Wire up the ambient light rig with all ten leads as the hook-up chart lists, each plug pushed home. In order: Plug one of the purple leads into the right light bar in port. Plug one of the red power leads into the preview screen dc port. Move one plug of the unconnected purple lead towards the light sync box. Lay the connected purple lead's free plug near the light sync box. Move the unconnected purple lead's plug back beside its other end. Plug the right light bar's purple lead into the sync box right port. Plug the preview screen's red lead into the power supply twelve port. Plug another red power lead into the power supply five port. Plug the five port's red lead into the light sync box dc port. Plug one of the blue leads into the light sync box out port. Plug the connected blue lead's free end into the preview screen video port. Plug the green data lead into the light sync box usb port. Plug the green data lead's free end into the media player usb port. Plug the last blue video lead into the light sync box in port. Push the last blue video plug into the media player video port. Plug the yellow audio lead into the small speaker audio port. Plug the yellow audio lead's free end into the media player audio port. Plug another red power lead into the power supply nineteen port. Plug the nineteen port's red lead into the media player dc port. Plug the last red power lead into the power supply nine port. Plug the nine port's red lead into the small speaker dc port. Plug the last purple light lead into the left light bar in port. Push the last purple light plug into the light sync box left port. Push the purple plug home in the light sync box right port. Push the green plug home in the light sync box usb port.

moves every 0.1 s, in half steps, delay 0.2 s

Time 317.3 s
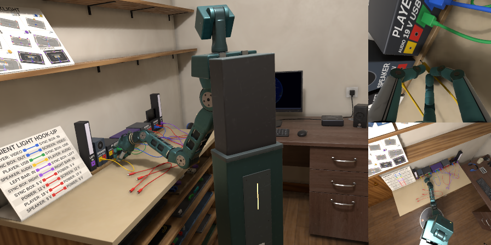C514 R400637647441577526571564470009t500481653i509505649m492505649e495623587

R502488515
R499496507500500503500
R499498501
hold
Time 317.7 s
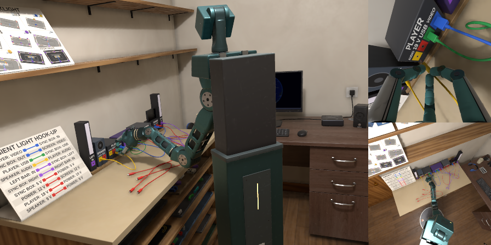C514 R402632653435571527566570474009t500481653i509505649m492505649e497623589

hold
R500500500t500509500i489494495m510494495
Ri485492489m515492489
hold
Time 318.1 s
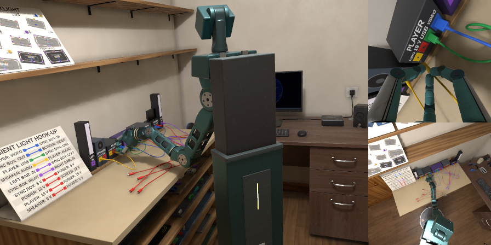C514 R401631653434571527565571474009t500481653i509505649m492505649e497623590

Ri486492489
Rt500502499
Rt500503498
hold
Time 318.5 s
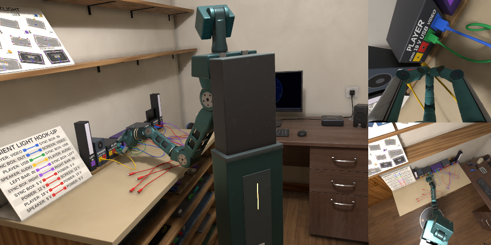C514 R401631653434571527565571474002t500489653i507504649m493504649e497623590

hold
hold
R493500502500496492500
R487500505499492483500
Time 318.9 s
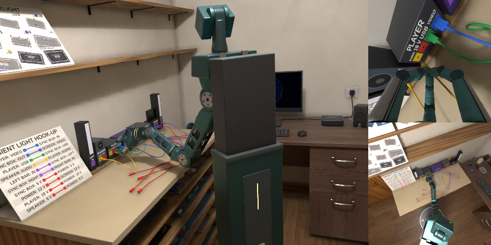C514 R401631653434571527565571474001t500490652i507504649m493504649e497623590

R485500505502490480500
R486500503501490482500
R493500502500494489500
R499498501
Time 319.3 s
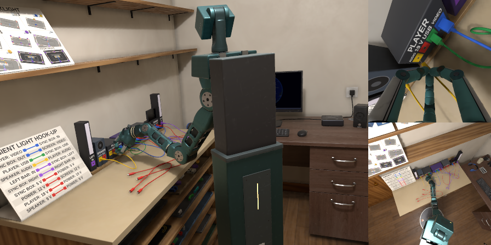C514 R399632653442578524575563478001t500490652i507504649m493504649e493620593

hold
hold
hold
hold
R499498501
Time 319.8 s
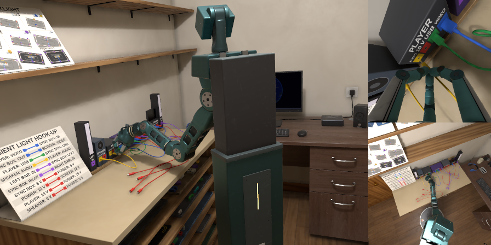C514 R398632654444580523577560479001t500490652i507504649m493504649e491617595

R496496504
R495496506
R492498506
R490500505
R490500502
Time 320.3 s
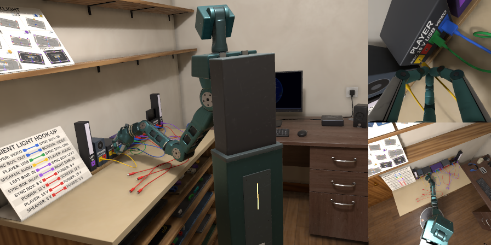C514 R398631654444580523577560479001t500490652i507504649m493504649e490617595

R490500505
R487500505
R487500505500500500500
R487498505
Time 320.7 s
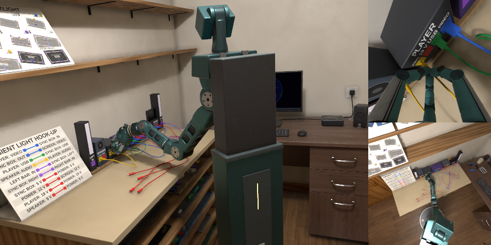C514 R396631655444580522577560479001t500490652i507504648m493504648e489615596

R485500505
R483500506t500499501
R483500506t500498502
R483500506t500497503
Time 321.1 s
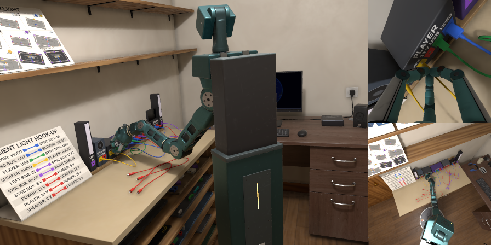C514 R395631656444580522577560479001t500491652i507504648m493504648e487614597

R483500506
R483500506
R483500506
R482500508
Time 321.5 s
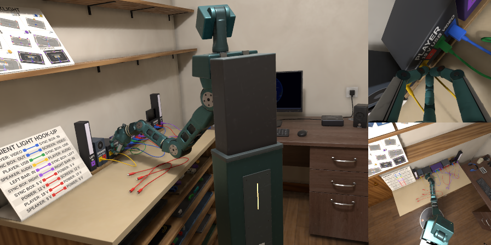C514 R394631656444580522577560479003t500489654i508504648m492504649e486613597

hold
R496502502500500500500t500501498
Rt500502496
Rt500503495
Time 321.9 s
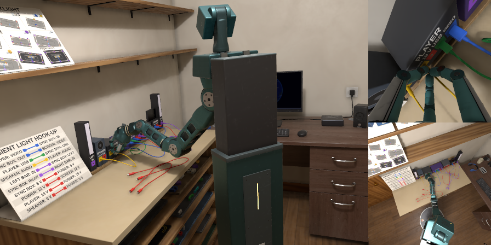C514 R393631656445580522578559479004t500489654i508504648m491505649e486613598

Rt500504496
Rt500502499
Rt500499502
R496500502501500501500t500492503i500500501m502499499
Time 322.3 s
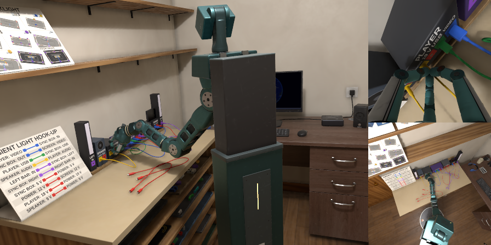C514 R393632656445580522578559478002t500491650i508504648m492505649e486613598

R496498502t500491502i510506505m491505504
Rt500492501i512507506m489506505
Rm488507505
Ri503502501m496502502
R507490495i499499499m501499499
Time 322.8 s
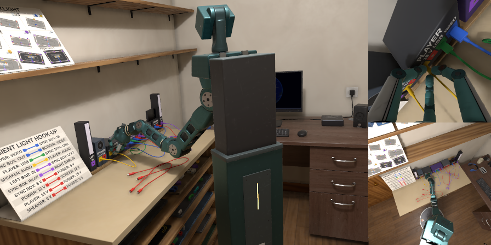C514 R393631657444580523577560479017t500483652i514508652m486508652e486613598

R515476489m503498499
R522470455505496507500i498499499
R525470411511490515500
R519476379511486515500
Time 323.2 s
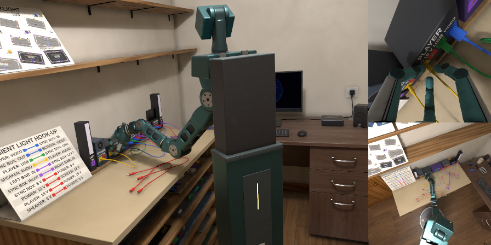C514 R394629656444580522577560479022t500481652i517510653m483510653e487614597

R512482369508482512500
R507490371505480510500
R508496374503478506500
R508498374502478504500
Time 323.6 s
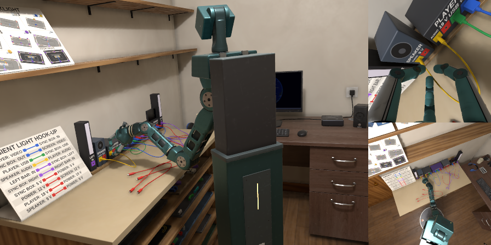C514 R398623633434572522572569491021t500481652i516509652m484509653e496625584

R507498371500476503500
R506500370499474501500
R506500370499474501500
R505502368497474500500
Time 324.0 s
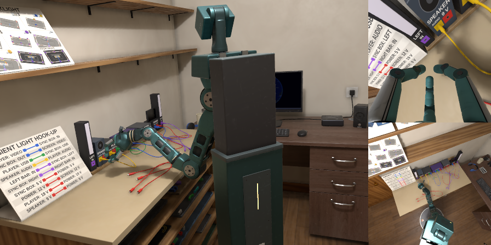C514 R400622605429569513570571503021t500481652i516509652m484509653e502630573

R502500368497472500500
R502500371497470500500
R503500372497470497500
R505500374496470496500
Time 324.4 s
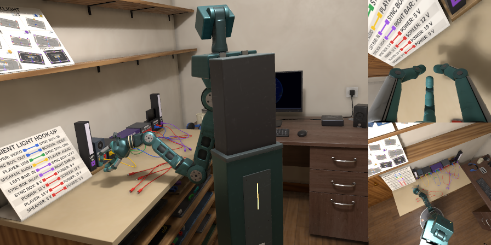C514 R401622576428569498568572516021t500481652i516509652m484509653e507633565

R503498372497470494500
R502498374497470494500
R501500375497470494500
R502500415498480496500
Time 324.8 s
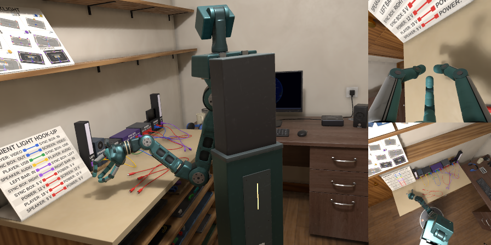C514 R402622548432571482565570530021t500481652i516509652m484509653e506633560

R500500467
hold
hold
hold
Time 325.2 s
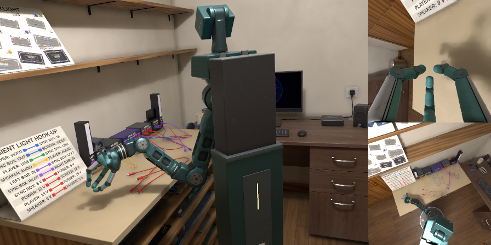C514 R402622529437573472562569538021t500481652i516509652m484509653e502632556

hold
B500500498
B500500491
B500500480
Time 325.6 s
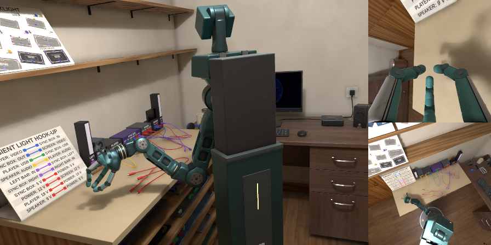C514 R402622530437572471562569538021t500481652i516509652m484509653e502632557

R501498501 B500500468
B500500457
R500500503 B500500447
B500500439
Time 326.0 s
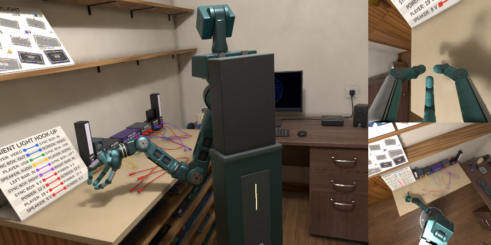C514 R402622537436572475564569535021t500481652i516509652m484509653e503632558

R501500501 B500500432
B500500427
B500500423
B500500422
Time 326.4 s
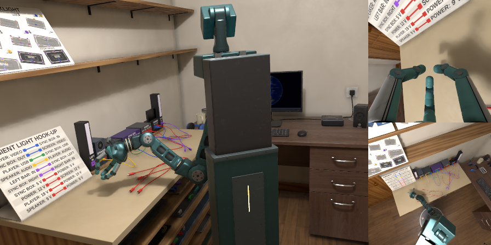C514 R403622562432572487569569523021t500481652i516509652m484509653e507632564

B500500422
B500500424
B500500427
B500500434
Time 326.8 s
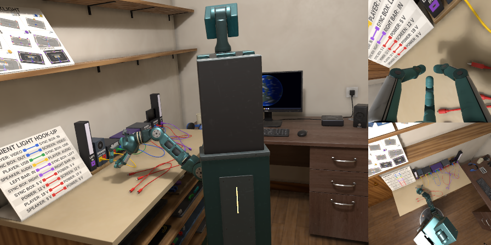C514 R412622592431572503572569506021t500481652i516509652m484509653e514632571

B500500441
B500500450
B500500459
B500500470
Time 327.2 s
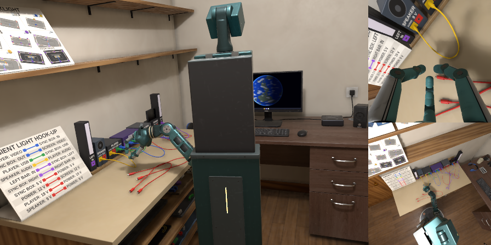C514 R425622617433572517572569491021t500481652i516509652m484509653e520632575

R499500499 B500500482
B501500493
R499500499 B506500499
B516500501
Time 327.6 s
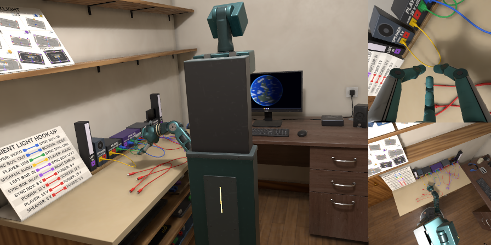C514 R433622627435572523571569484021t500481652i516509652m484509653e524632577

B528500501
B538500500
B547500499
B554500499
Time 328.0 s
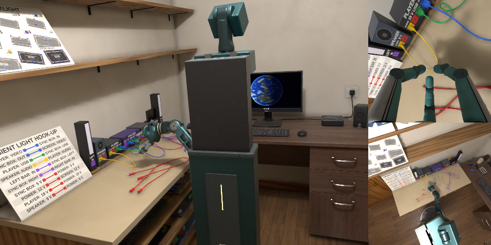C514 R435622633435572524571569485021t500481652i516509652m484509653e526632583

B560500499
B564500499
B567500499
B567500499
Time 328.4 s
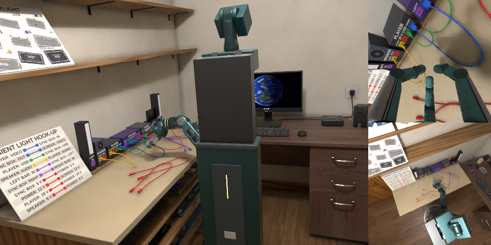C514 R443622655435572523571569484021t500481652i516509652m484509653e534632604

B566500499
B562500499
B557500499
B550500500
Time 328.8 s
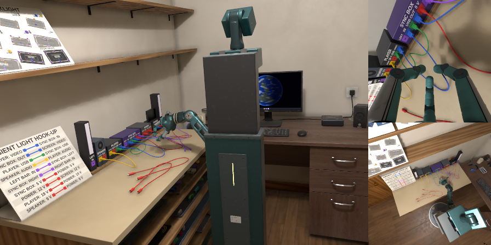C514 R454622683435572523571569484021t500481652i516509652m484509653e544632631

B543500500
B533500500
B522500499
B511500500
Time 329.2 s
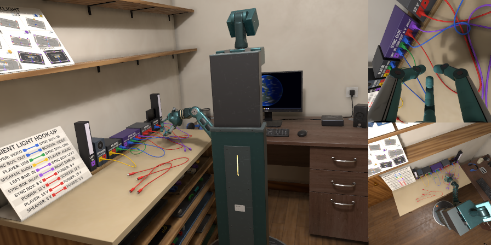C514 R462622704435572523571569484021t500481652i516509652m484509653e552632652

B503500503
B500500512
B500500524
R499500499 B500500535
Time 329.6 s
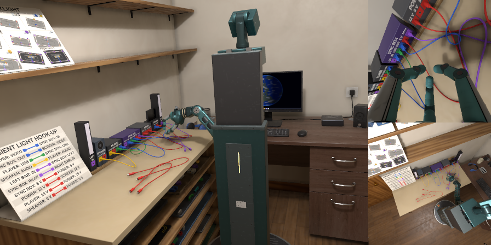C514 R464622709435572523571569484021t500481652i516509652m484509653e554632658

B500500545
R499500499 B500500555
B500500563
B500500569
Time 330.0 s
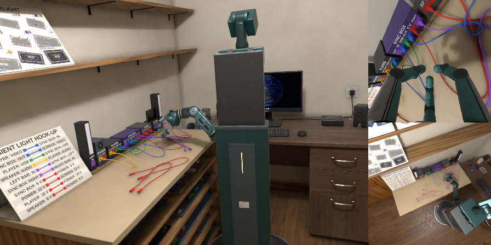C514 R456622698433572517572569491021t500481652i516509652m484509653e551632656

R500500500500498500500 B500500573
R500500500 B500500576
B500500578
B500500579
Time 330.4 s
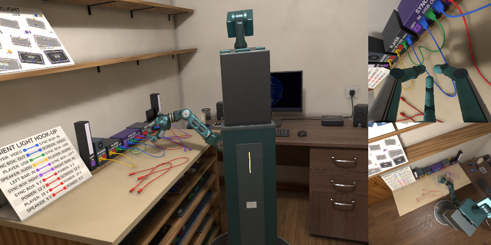C514 R442622674431572503572569506021t500481652i516509652m484509653e544632652

B500500577
B500500573
B500500566
B500500560
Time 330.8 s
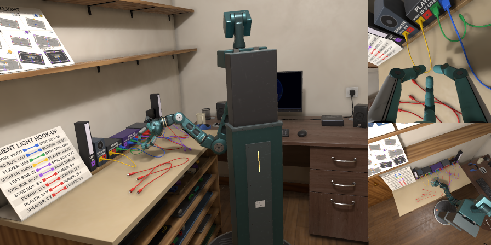C514 R433622643432572486569569523021t500481652i516509652m484509653e537632646

B500500551
B500500542
B500500531
R500500503 B500500520
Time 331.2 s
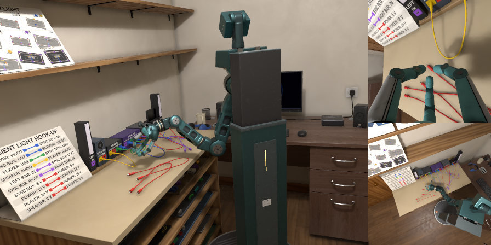C514 R432622618436572474564569535021t500481652i516509652m484509653e533632640

hold
R500500503500502500500
hold
hold
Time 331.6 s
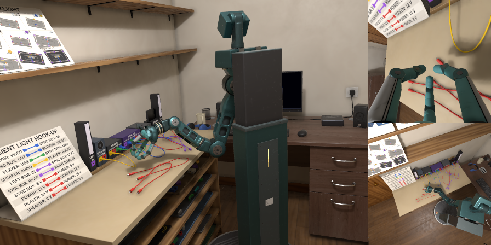C514 R432622609438572470561569539021t500481652i516509652m484509653e532632637

hold
R502544510499502486500
R502580518500504473500
R501560514499504480500
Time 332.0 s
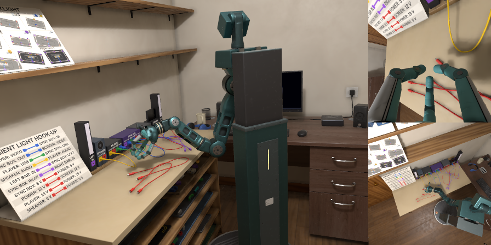C514 R432622609437572471561569539021t500481652i516509652m484509653e533632637

R500520506
hold
hold
hold
